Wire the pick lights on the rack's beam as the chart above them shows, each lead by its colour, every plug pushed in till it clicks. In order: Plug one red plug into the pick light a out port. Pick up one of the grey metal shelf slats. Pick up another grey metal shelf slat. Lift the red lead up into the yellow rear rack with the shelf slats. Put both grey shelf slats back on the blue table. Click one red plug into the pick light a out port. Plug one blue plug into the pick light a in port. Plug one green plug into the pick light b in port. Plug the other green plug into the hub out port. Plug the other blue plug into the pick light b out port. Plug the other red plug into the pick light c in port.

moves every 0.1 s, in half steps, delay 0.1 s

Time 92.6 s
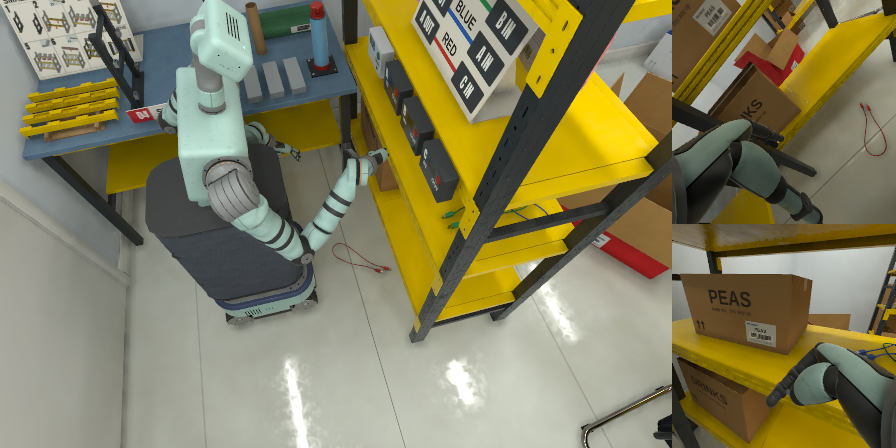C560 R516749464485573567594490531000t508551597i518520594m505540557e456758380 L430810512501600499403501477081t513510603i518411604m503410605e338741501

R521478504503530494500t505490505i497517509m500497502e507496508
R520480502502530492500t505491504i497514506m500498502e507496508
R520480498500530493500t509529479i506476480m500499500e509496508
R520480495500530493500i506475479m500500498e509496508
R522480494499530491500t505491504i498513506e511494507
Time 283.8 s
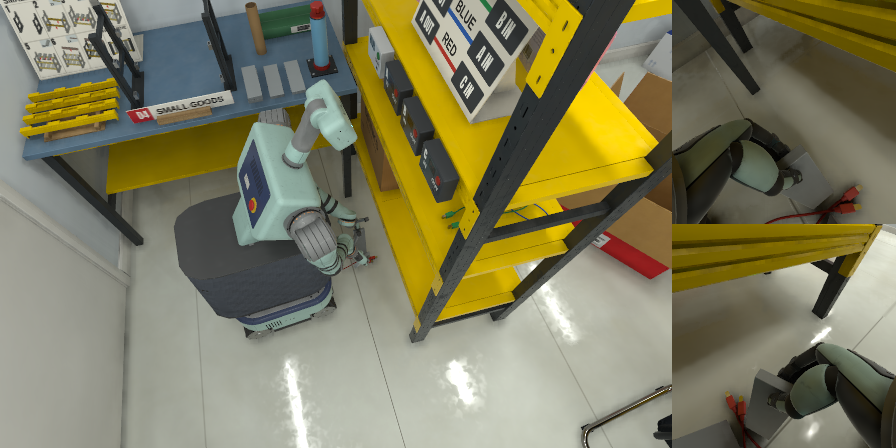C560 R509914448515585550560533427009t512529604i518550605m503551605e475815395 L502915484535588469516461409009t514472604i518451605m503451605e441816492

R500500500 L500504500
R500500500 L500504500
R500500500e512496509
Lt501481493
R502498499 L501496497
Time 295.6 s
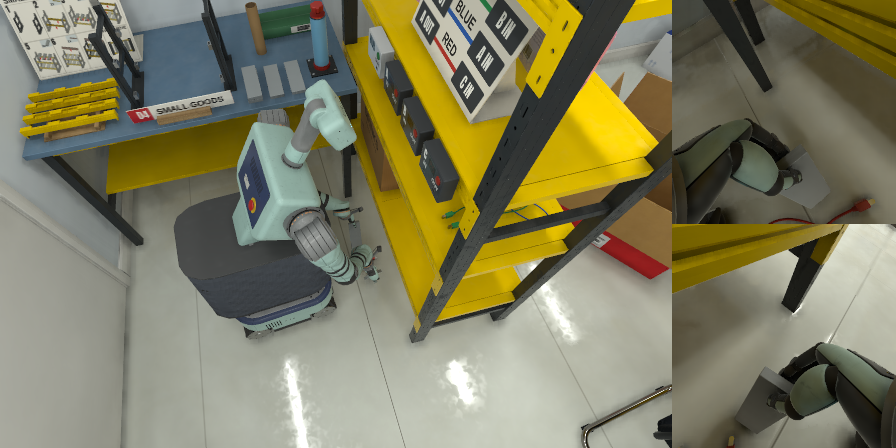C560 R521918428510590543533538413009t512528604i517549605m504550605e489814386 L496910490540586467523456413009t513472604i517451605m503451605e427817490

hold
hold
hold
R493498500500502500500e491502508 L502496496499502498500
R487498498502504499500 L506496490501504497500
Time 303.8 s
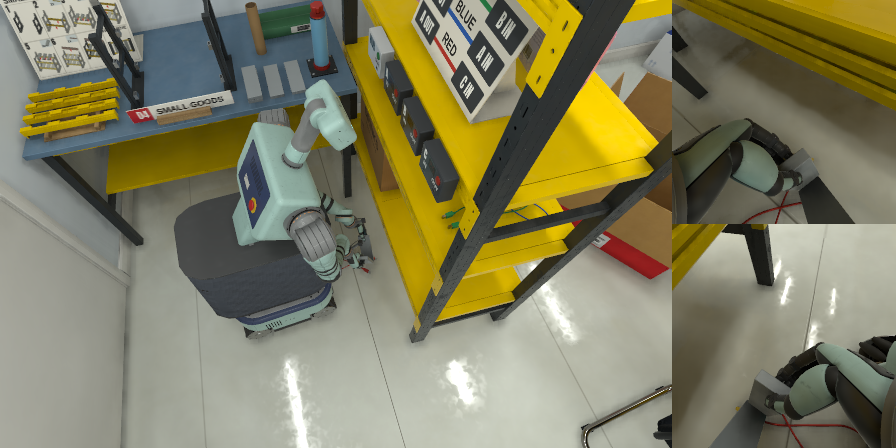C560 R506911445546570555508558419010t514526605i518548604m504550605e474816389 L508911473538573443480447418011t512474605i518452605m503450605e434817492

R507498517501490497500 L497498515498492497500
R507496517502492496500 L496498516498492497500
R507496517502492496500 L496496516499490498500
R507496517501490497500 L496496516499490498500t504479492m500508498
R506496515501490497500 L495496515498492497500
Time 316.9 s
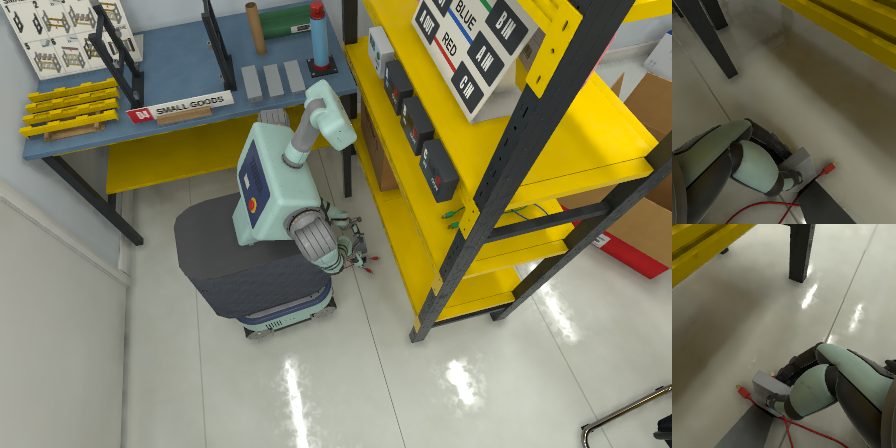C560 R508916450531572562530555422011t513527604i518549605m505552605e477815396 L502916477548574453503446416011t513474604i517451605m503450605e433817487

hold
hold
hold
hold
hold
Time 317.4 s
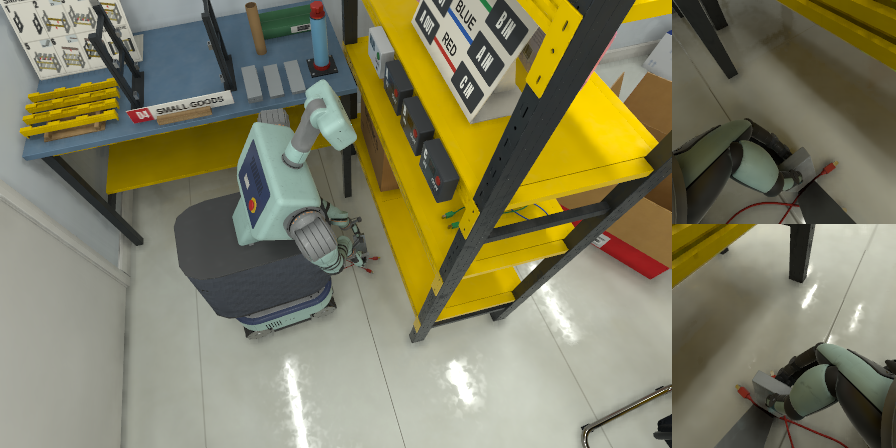C560 R508916450531572562530555422011t513527604i518549605m505552605e477815396 L502916477548574453503446416011t513474604i517451605m503450605e433817487

Lt501479492m501508497
hold
Le506500515
Le512502532
Le516500539
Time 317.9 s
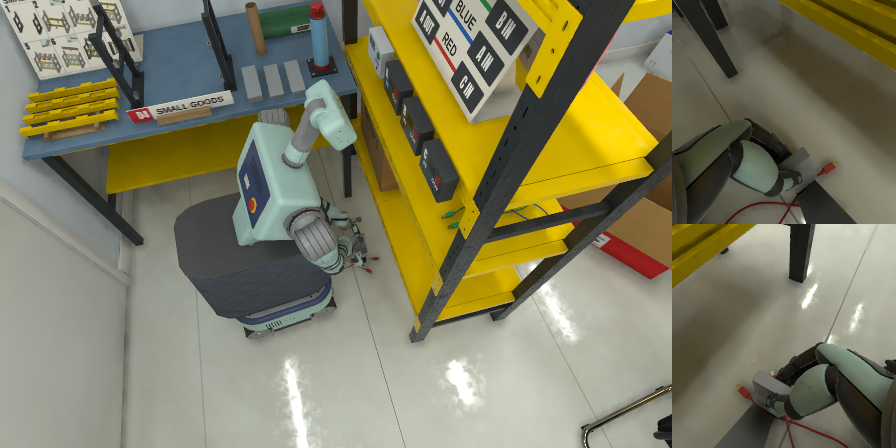C560 R508916450531571563530555422011t513527604i518549605m505552605e477815396 L502916477548574453502446416011t513473604i517451605m504450605e433817488

Le519500540
Le522498538
Le522496534
hold
hold
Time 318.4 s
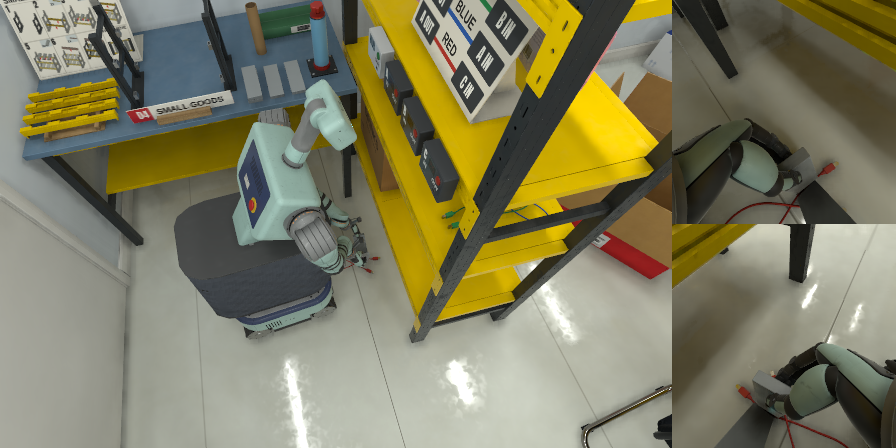C560 R508916450531572562530555422011t513527604i518549605m505552605e477815396 L502916477548574454503446416010t513473604i517451605m504450605e437816498

hold
R496496500 L495496499
R490494499t505521492 L491496496
R486494496 L488496495
R484496496 L486494496
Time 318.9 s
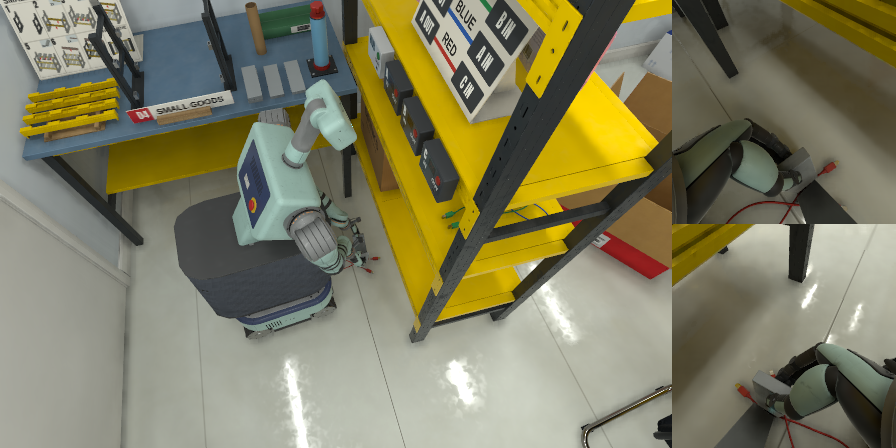C560 R507916449531572562529555422011t514527604i518549605m505552605e477815395 L501916476548574453503445416010t513473604i517451605m504450605e437816499

R482496497 L485496497
R483496498 L484498496
R488496500 L488496495
R493496500 L494496497
R496496498498504501500 L496498500501500502500
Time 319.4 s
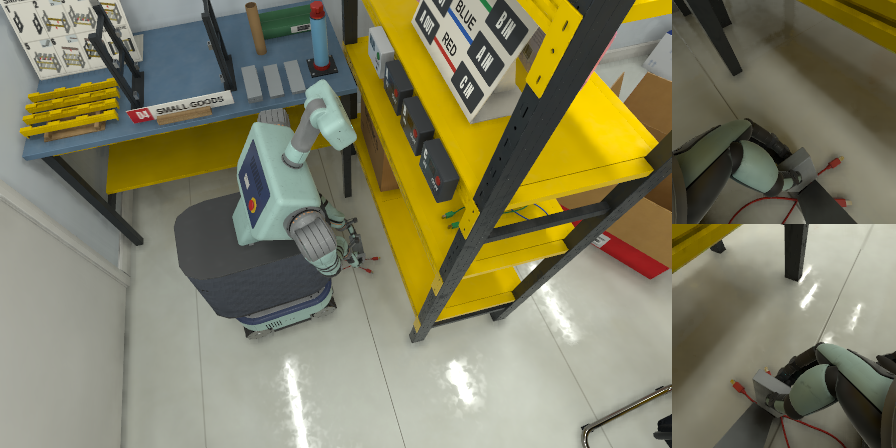C560 R503916449531572562530555422011t514527604i518549605m505552605e475815394 L497915475548574453503446416011t512473604i517451605m504450605e433817499

R500498496497506502500 L499498503502498503500
R504498495497506502500 L502498503505498504500
R506498494497508502500 L502498508505498504500
R508498491497508502500 L503496510505498504500
R512498488494508501500e514496513 L504496511506498506500
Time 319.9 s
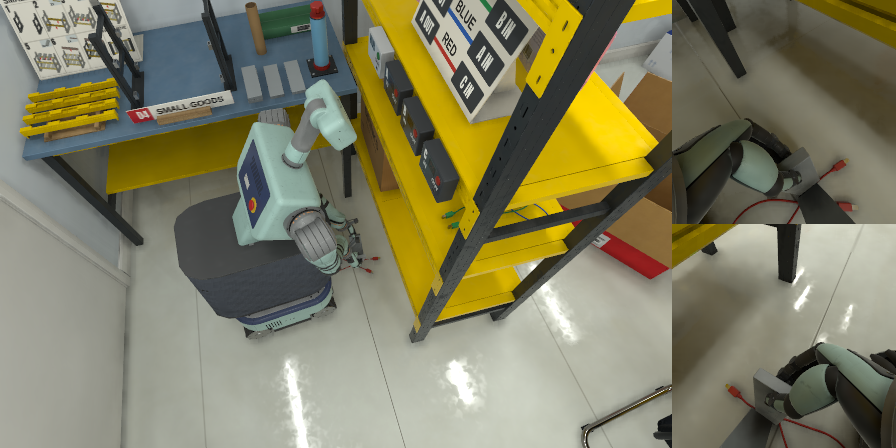C560 R503916448534574558524553419010t515528604i518550605m505551605e475815396 L497916477546577456506448415010t512473604i517451605m504450605e434817498

R513500490494506501500 L507498512506498506500
R514500492497504502500t501520492i498487495m499494498 L507498512505498504500
R513498495498504501500e516496512 L508498509504498502500t503480492i500511496m500509496
R510498497497504499500 L507498508
hold
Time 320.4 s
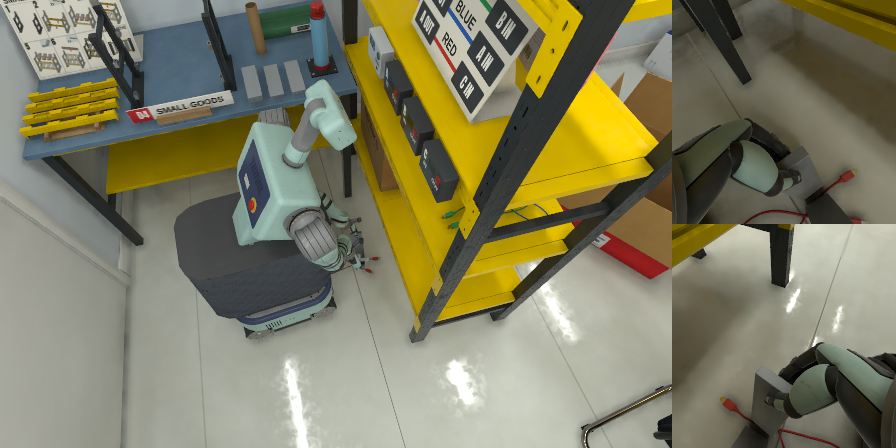C560 R507917445536577553519550415009t516529604i516550605m504550605e478814398 L499916480544581461509453412010t512472604i517451605m504450606e438816498

hold
hold
R501496497t500519493i501487495
R500496493 L501496495 B500502500
R499496487 L502496487 B501505500
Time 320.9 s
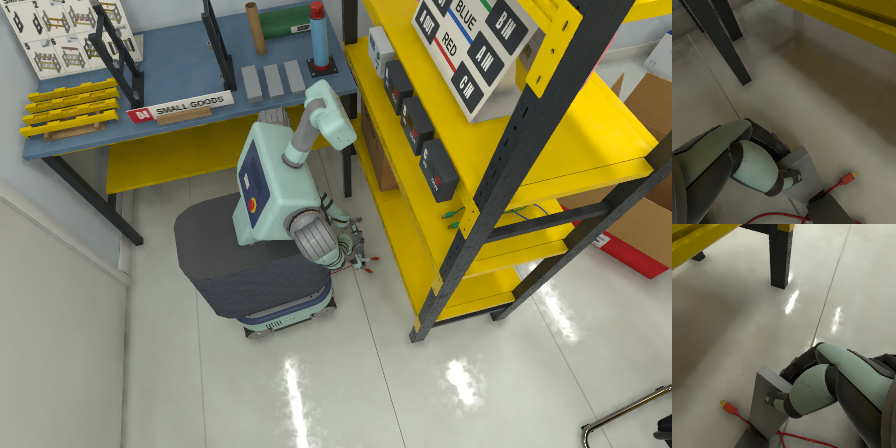C560 R507917445536577552519549415009t515529604i516551605m503550605e479814400 L499916480544581461509453412009t513472604i517450605m503450606e438816498

R501494481 L501496481 B502508500
R503496477 L501496478 B503511500
R503496477t499519492 L501496478501500502500 B503512500
R502496476 L501496478 B503511500
R502496480 L501496481 B503510500
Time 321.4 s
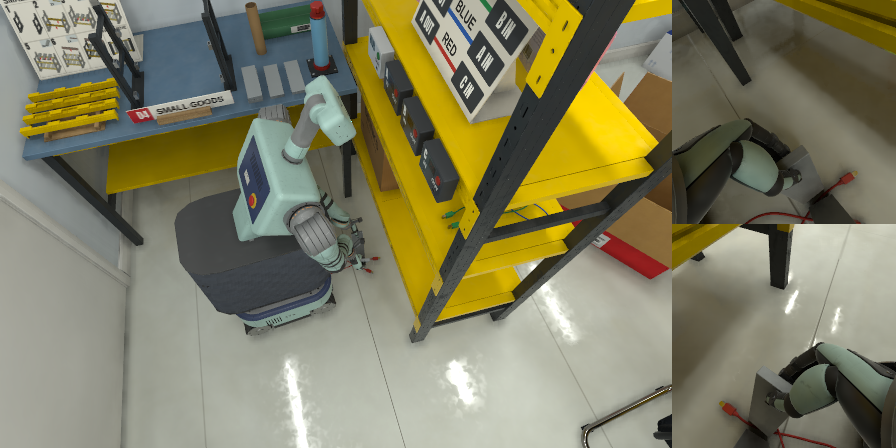C560 R507917445536577552518549415009t515529604i517551605m503550605e479815398 L499916480543582461510453412009t513472604i517450605m503450606e439816499

R501496486 L500496484 B502507500
B501504500
hold
hold
L500496500
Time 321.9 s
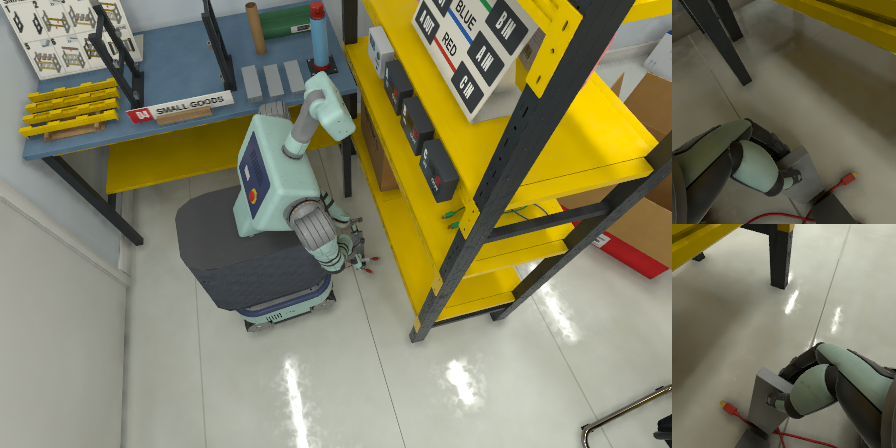C560 R508917445536577552519549415009t513529604i517551605m503551605e478816397 L499916480543582462510453412009t513472604i517450605m503450606e440816501

L503496501
R503494501 L503496501
R507494500500498500500 L505496501500502500500
R509494499 L510496501
R509494499498496501500 L513496502500502500500
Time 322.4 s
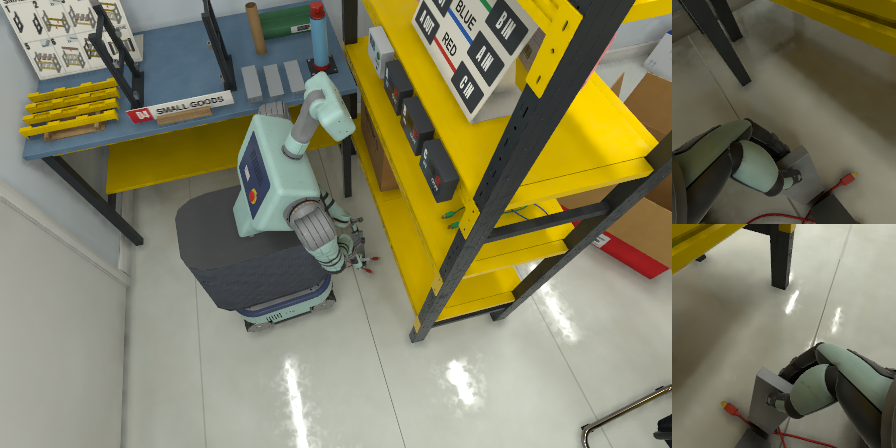C560 R508917445536577552519549415009t513529604i517551605m503551605e479816397 L500916481543582461509453412009t513472604i517450605m503450606e441816500

R510496501 L513496502500504500500
R510496501500498500500t500518493m501493497 L513494502t502481493
R509494499499496498500 L512494505498502501500
R510494501497496499500 L514496504498504501500
R512496500498496501500 L513496502
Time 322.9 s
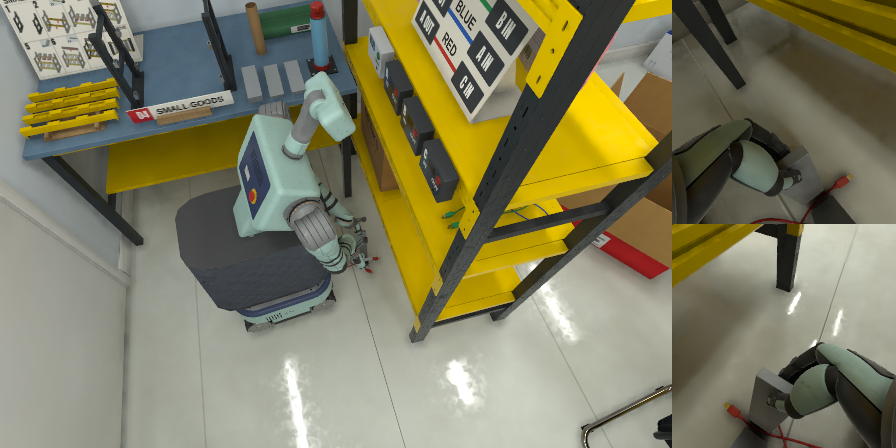C560 R511916445534578552522548415009t513529604i517550605m504551605e480815397 L504916481541582460507453412009t513472604i517450605m503450606e444815500

R512496500 L513496502501502502500
R510496501500498500500 L513496502501504502500
R511496503 L513494502
R512498505500498500500 L513496502
R511498503 L514498501
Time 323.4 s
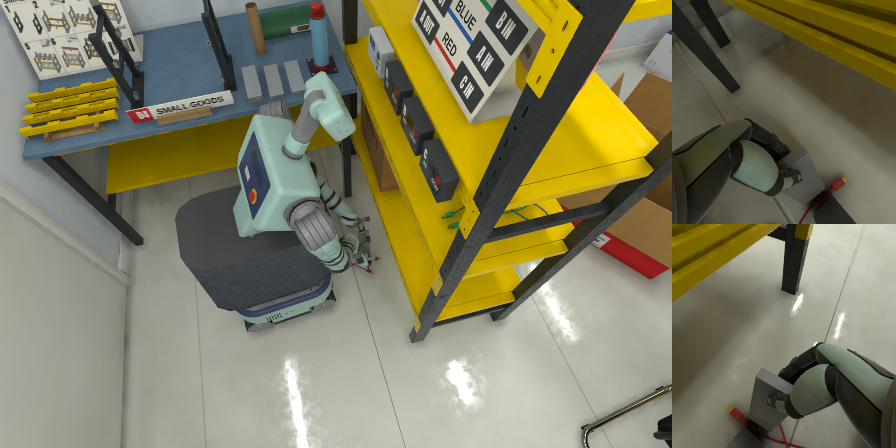C560 R514917446532579552524547415009t513529604i517550605m504551605e482815398 L507916482539582459505453412009t513472604i517450605m503450605e449814499

R510500501 L513498502500502500500
R505500501 L510498501
R501500502 L505500501
R500500500 L500502500
R499500498 L500500500
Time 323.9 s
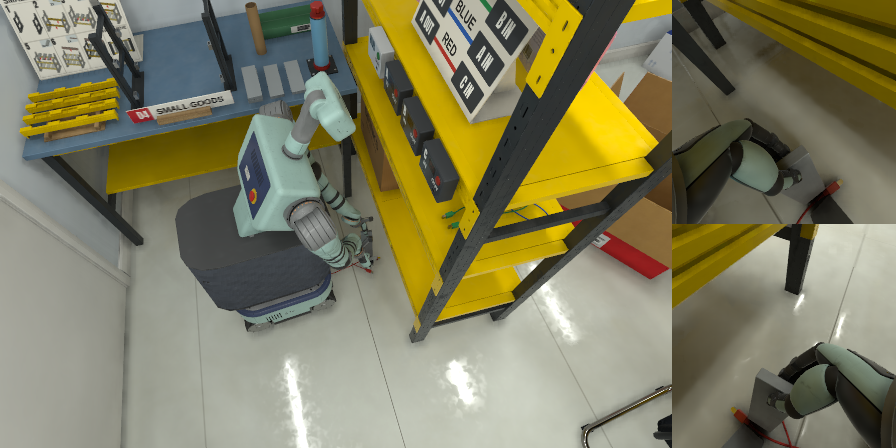C560 R517918447532579553524547415009t513529604i517550605m504551605e483814401 L511917482539582458504453412009t513472604i517450605m503450605e454813497

L500498500
hold
hold
R499496503 L499496498
R499496503502498499500 L498496497
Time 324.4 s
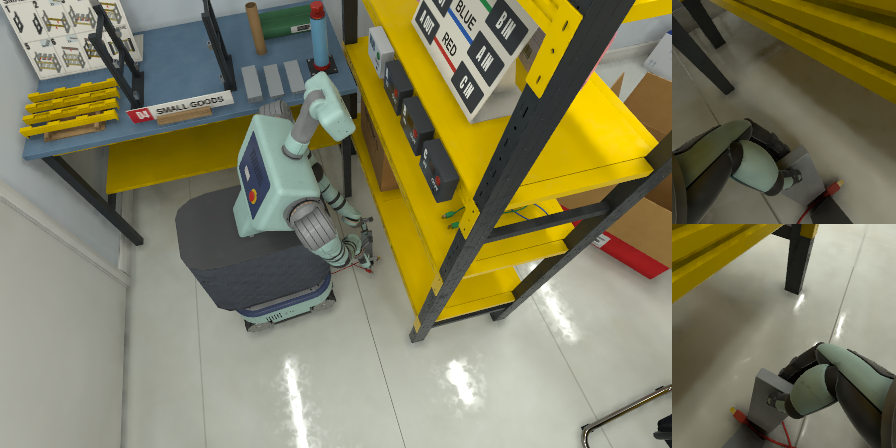C560 R516918446532579552524547415009t513529604i517550605m504551605e483814402 L511918482539582458504453412009t513472604i518450605m503450605e455812496

R499494503503498501500 L497494495497500499500
R498494504503498501500 L499494494
R498494504504498500500 L500496496497502499500
R498494504506498499500 L500494496495502499500
R499494503507498500500 L499494494495502499500
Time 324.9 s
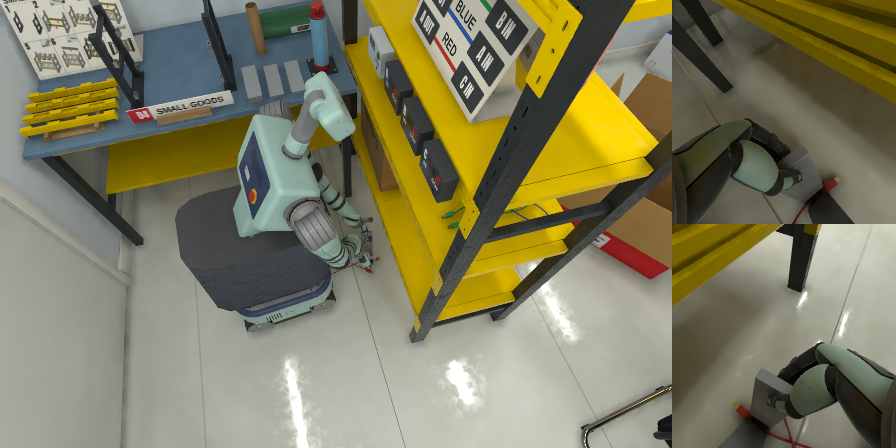C560 R516918448531577555526549417009t512529604i517550605m504552605e483814401 L511918481539581456503451413009t513472604i518450605m503450605e455812496

R499494503505498501500 L500494493495502499500
R498494504507498500500 L501494495495502499500
R499496505 L500496496495502499500
R499496505507498500500 L500496496492502498500
R498494504507498500500 L500494496
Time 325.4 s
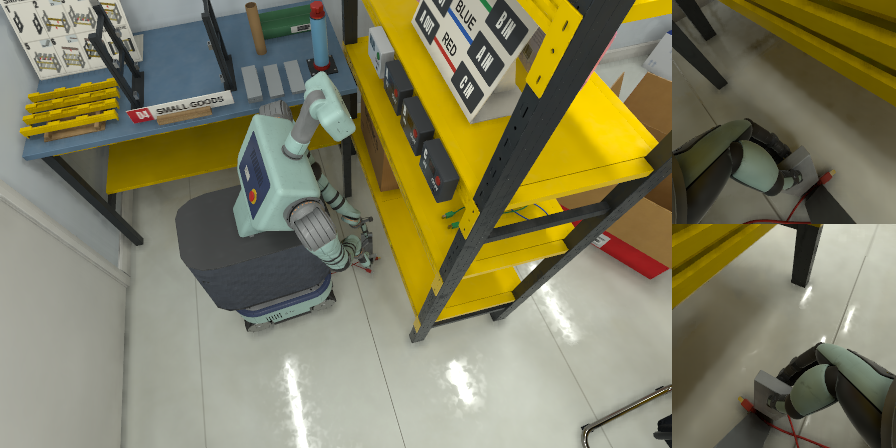C560 R516917449530575560527553420010t512528604i517550605m504552605e483815399 L511917479539579452501447415010t513473604i517451605m503450605e453813497

R499494503504498500500 L500494496495500499500
R501496502504498500500 L501496497
Rt503520492 L500496500
L500494500497502499500
hold
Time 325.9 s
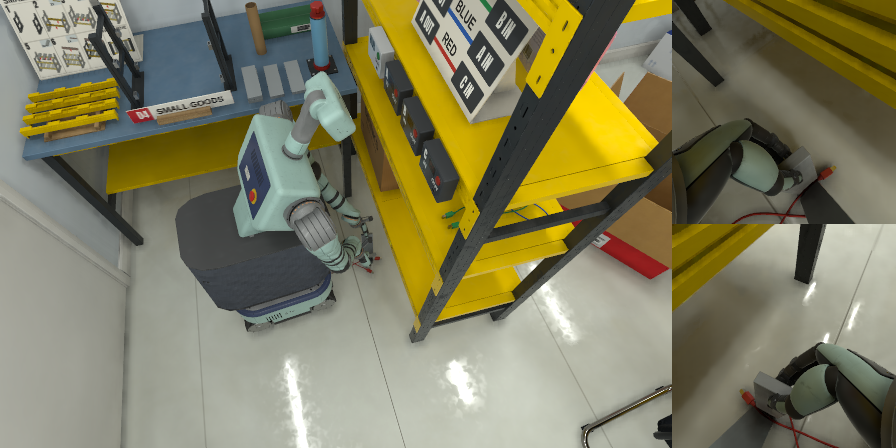C560 R516917450529573562527556422010t511528604i517549605m504552605e483815398 L512917479539577449501445417010t513473604i518451605m503450605e453813497

L497496499497500499500
hold
hold
Rt505520492
R498494501502502499500
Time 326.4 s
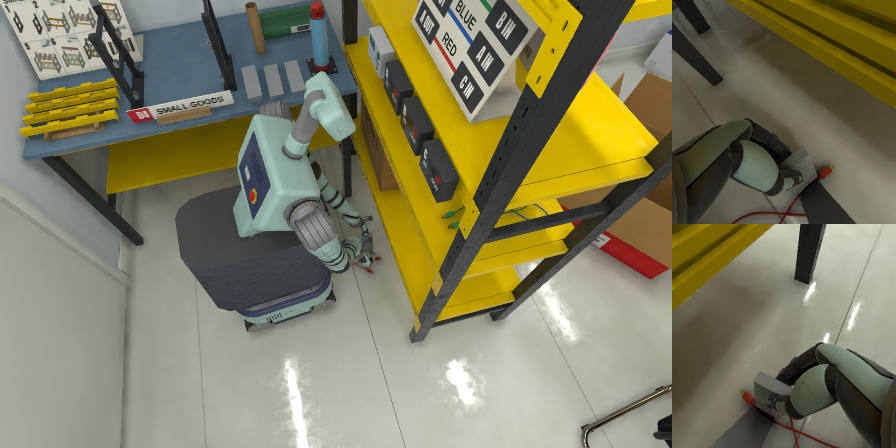C560 R516917450529573562528556422010t511528604i517549605m504552605e482815397 L511917479539577449500444417010t513473604i518451605m503450605e453813498

R497494502502504499500 L497494499499496498500
R497496502503504501500 L496494498
L498494497498496501500
R498496504500502500500 L498494497498496501500t501480492
R498496504500504500500
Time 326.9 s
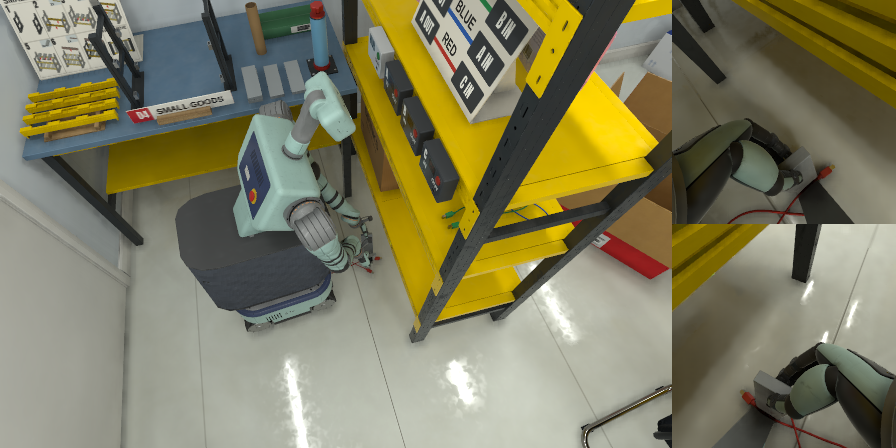C560 R515917450530573562525556421010t512528604i517549605m504552605e482815398 L511917478541577450503444417010t513473604i518451605m503450605e452813497

R497496502502504499500 L498496497497496499500
R498496501502504499500 L498496497
R498496501503504501500 L496496498499496498500
hold
R497496499500502500500 L499494498
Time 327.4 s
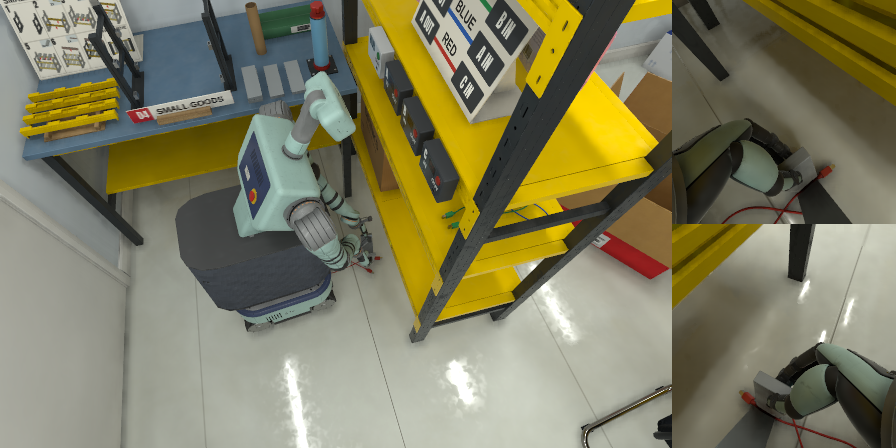C560 R515917451533573561522556420010t512528604i517549605m505552605e481815400 L511917478543577452506445417011t513473604i517451605m503450605e452813497

hold
L499496498
R501496502503500501500
hold
hold
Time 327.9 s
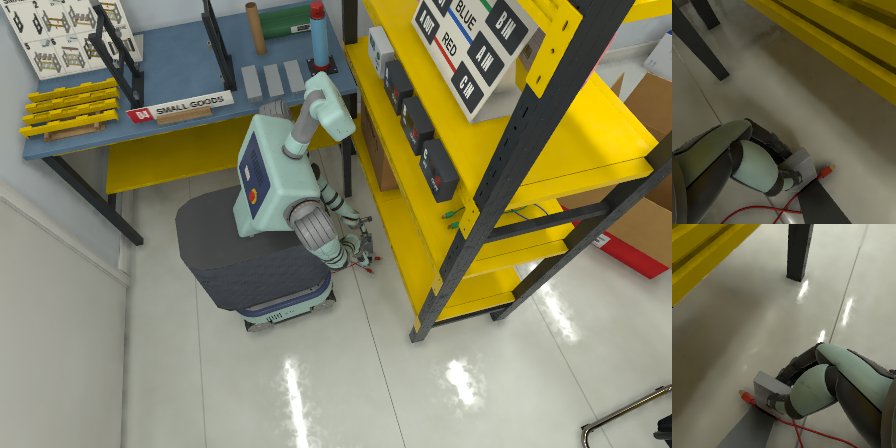C560 R515917451533573560522556420010t512528604i517549605m505552605e481815400 L511917477543577452506445417011t513473604i518451605m503450605e452813496

hold
R497492499 L497492499
R497490499 L497490499
R500488500 L499488498
R500484500 L500486500498498501500
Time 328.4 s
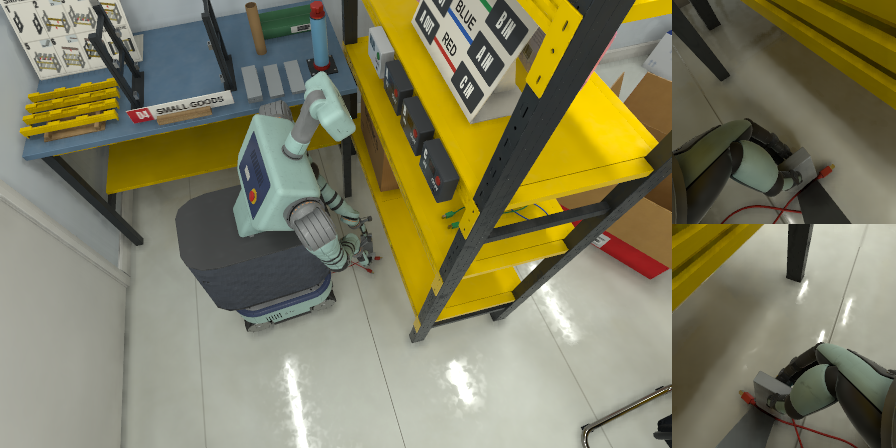C560 R515916450533573560521556420010t512528604i517549605m505552605e481815399 L511916477543577452506445417011t513473604i518451605m503450605e451814497

R499482498 L500484500
R501482497e510500485 L499482498
R500484500t505520492m499491497 L499482498
R501484502503500498500 L499484498498500497500
R500486500502500496500 L499486498
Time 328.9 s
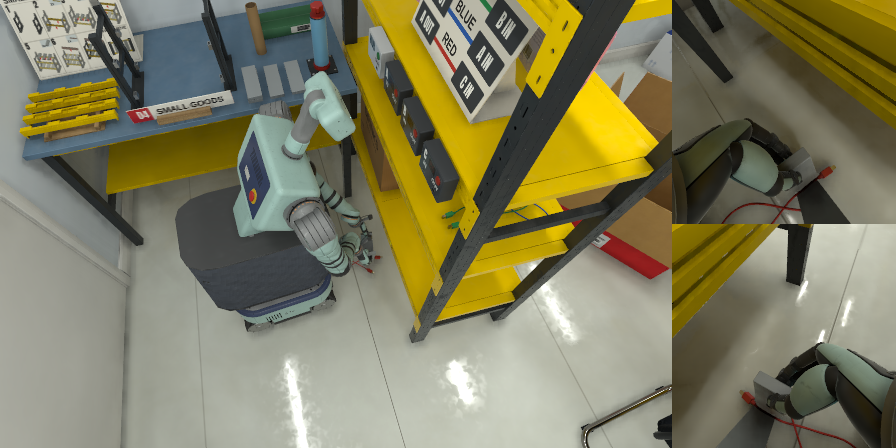C560 R515913450533573560522556420011t512528604i517549605m504552605e483815394 L511913477543577452507445417011t512473604i518451605m503450605e447814499

R500486500501498495500 L497484499499500494500
R498486501503498494500 L496486500500500493500e486504513
R497486502503500494500 L497486499500500493500
R497488499503500494500 L497488499499500491500
R497488499504498491500 L496488498498498489500
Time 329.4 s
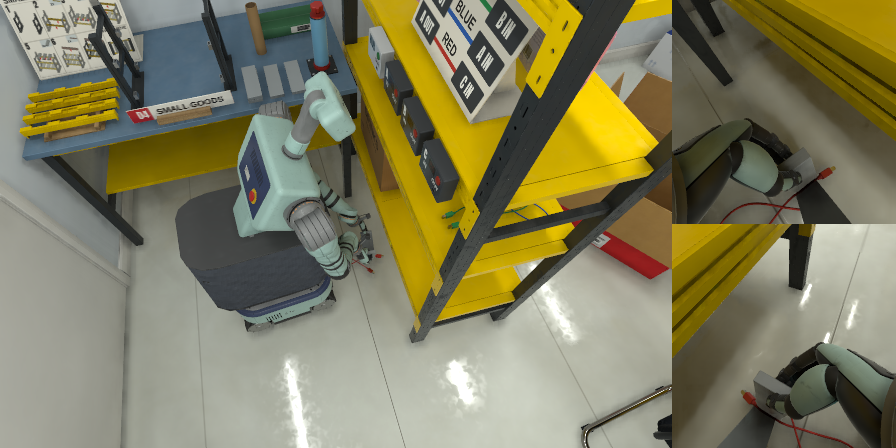C560 R515910451537570561525555421011t513527604i517549605m503552605e482816392 L510910477547575453504445416011t512473604i518451605m503449605e443815502

R497490502506498490500 L495488499498498489500
R497490502506498490500 L496488498500500488500
R496492500505498488500 L495492499500498488500
R497494499504498486500 L495492499499498487500
R497496499505498488500 L495494499499498487500
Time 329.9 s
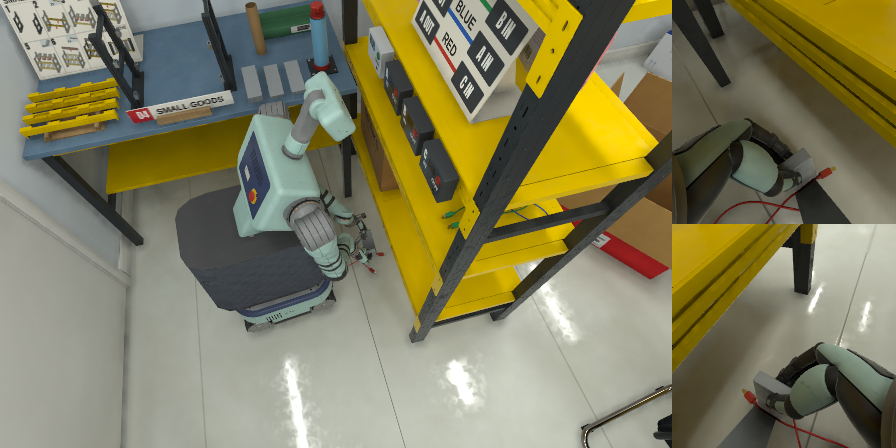C560 R515908451543565563532554423011t513527604i517549605m503552605e480816390 L510908477555570455500446416011t512473604i518451605m503449605e438816502

R497496499506498490500 L495496499500498488500
R497496499504498491500 L497496499499500491500t504479492i500510496m500510496
L497496499499500494500
L497496499500500496500
R500496500502500499500
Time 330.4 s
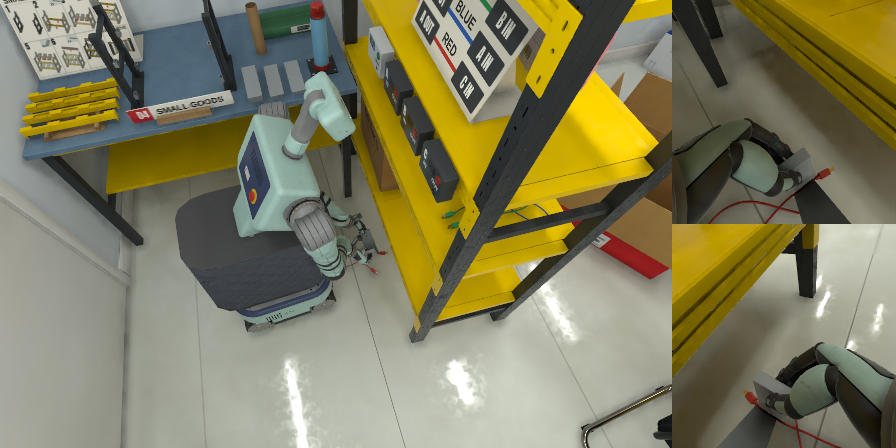C560 R514908450546560565537553424011t513527604i517549605m503552605e478816391 L509908477561566456496447415011t513474604i518451605m503449605e435817501

hold
hold
hold
hold
hold
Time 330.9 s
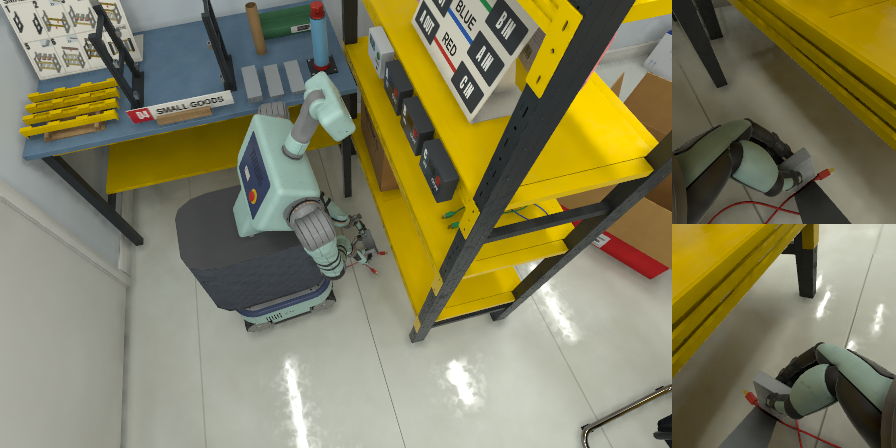C560 R514908450547560565538553424011t513527604i517549605m503552605e478816391 L509908477561566456496447415011t513474604i519451605m503449605e435817500

hold
hold
hold
hold
hold
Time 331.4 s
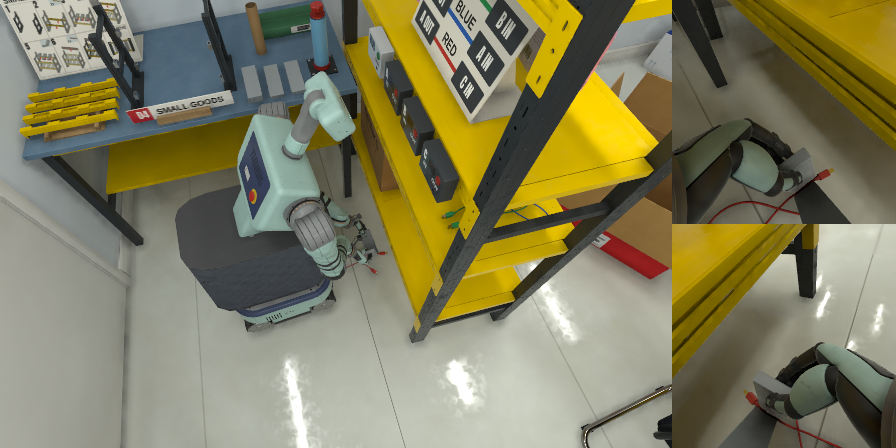C560 R514908450547560565538553424011t513527604i517549605m503552605e478816391 L509908477561566456496447415011t513474604i519451605m503449605e435817500

hold
hold
hold
Rt502520492i500489496
hold
hold
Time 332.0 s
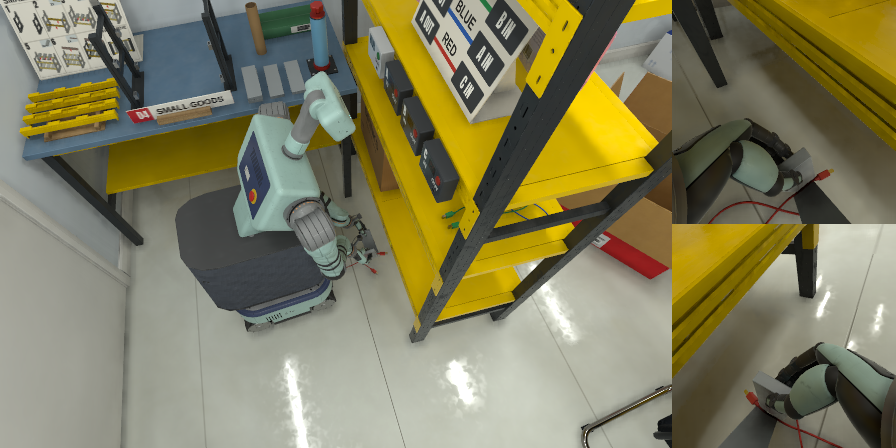C560 R514908450547560565538553424011t513527604i517549605m503552606e478816391 L509908477561566456496447415011t513474604i519451605m503449605e435817500

hold
hold
hold
hold
hold
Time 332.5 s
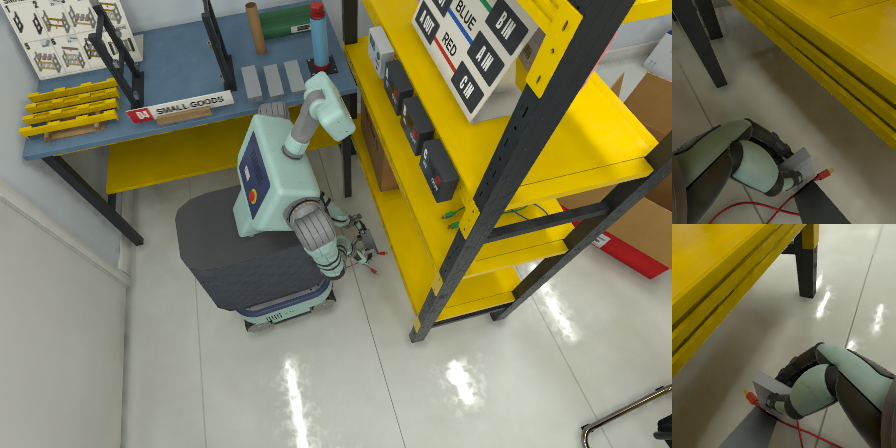C560 R514908450547560565537553424011t513527604i517549605m503552606e478816391 L509908477561566456496447415011t513473604i519451605m503449605e435817500

hold
hold
hold
hold
hold
